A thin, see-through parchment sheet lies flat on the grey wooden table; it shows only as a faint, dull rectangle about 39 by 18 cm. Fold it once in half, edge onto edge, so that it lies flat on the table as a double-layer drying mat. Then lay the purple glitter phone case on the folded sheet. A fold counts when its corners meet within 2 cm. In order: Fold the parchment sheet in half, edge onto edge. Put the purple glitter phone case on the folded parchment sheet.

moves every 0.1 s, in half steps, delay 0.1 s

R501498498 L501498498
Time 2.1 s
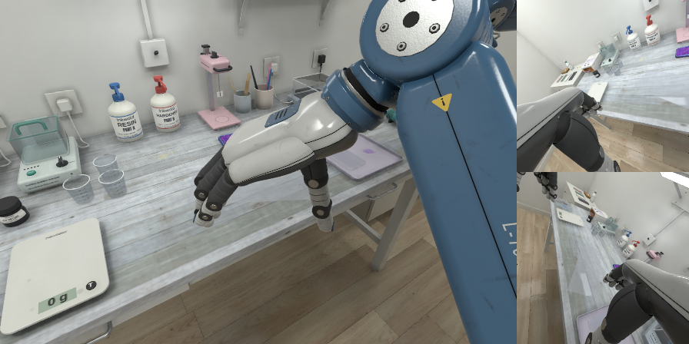C537 R579574406500600499403501524137t521485675i530648677m506649678r482650673l460647646e715507430 L509569324500600500597500475136t521515675i530352677m506351678r482350673l460353646e569574231

Li499500500m500502500
Li497500500m500527498r500515502l500503502
R503496497 Li494500500m501563479r501559491l502531509
Li493500499m502577446r502584458l509576494
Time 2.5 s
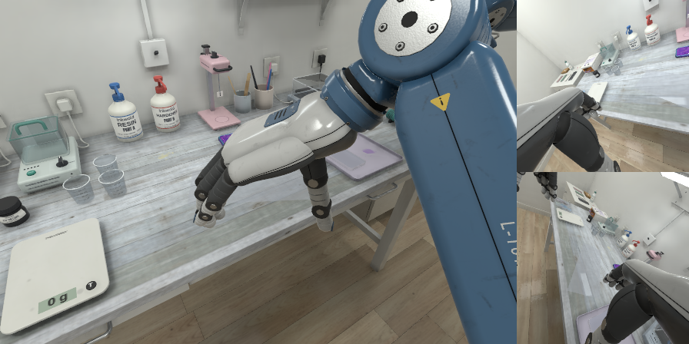C537 R578574406501600499403501524137t521485675i530648677m506649678r482650673l460647646e715507430 L509569325500600500597499475134t521515675i528352677m506369677r482360674l460355647e569574231

Lm503555439r503571425l510586454
L503498497m502523457r501532434l507555436
Lm501505484r501507470l501514451
R501498498 Lm500502491l501499482
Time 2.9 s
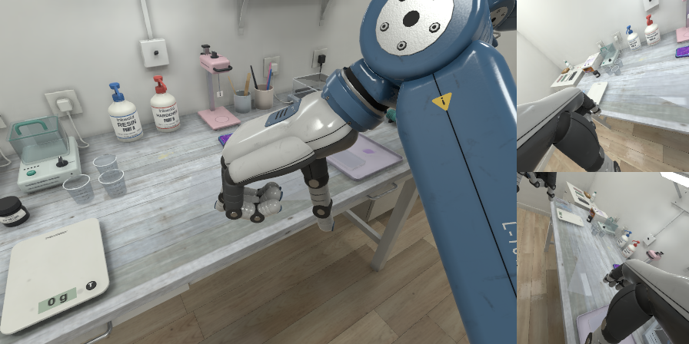C537 R579574406500600499403501524137t521485675i530648677m506649678r482650673l460647646e715507430 L509569324500600500597500475097t521516675i522357678m509438613r485443599l470447599e569574231

Li500499500m500500493r501499496l501498491
R488498498t500503501i500497501m500496500r500496500l500497501e485512506 L497500497503502505500t500497501i500502500
R469500498t500507501i500493501m500493500r500493500l500495503e465532511 L492502499508504513500t500493501i500506500
R448500499t500510501i500490501m500490500r500490500l500493504e438530528 L485508499512506521500t500490501i500509500r500500499l500500499
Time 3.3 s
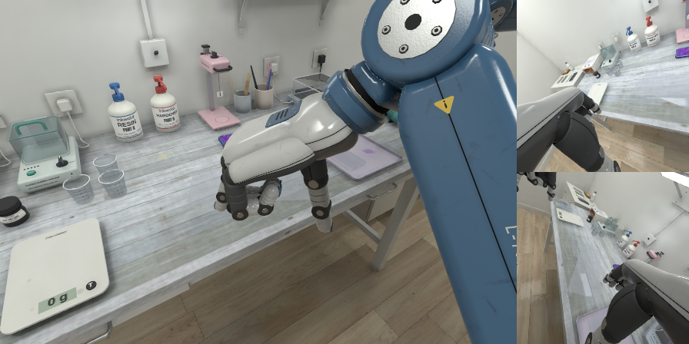C537 R577574406500600499403501524137t521486676i530647678m506647678r482647673l460645647e714508430 L508569325498600501597502475095t522514676i522358678m509438605r486443594l470444585e570574231

R433502499t500511500i500490500m500489500r500490500 L480516497516506529500t500489501i500509500e511510430
R429500497501500503500t500510500i500491500m500489500r500490500l501494503 L480520496516506529500t499490500i499509500e500502413
R433500499t500510500i500490500m500489500r500490500l501494503 L485522495516506527500t499490500i499510500e497498415
R437500498t500510500i500490500m500490500r500489500l500492503 L491520497515508524500t500489500i500511500e508500427
